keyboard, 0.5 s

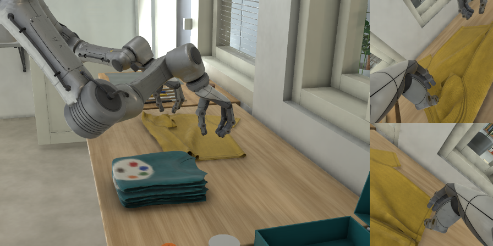R 83 452 1232, -9 100 -3, 96 10 27, 29, tips 15 29 134, 25 73 135, 7 73 135, -11 74 132. L -56 480 1534, 0 100 1, -100 0 7, 26, tips 15 -30 134, 25 -72 136, 6 -72 135, -11 -72 131. Base. Camera 532, 0 33 94, 100 -1 0

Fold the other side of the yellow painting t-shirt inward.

L> f6 x1
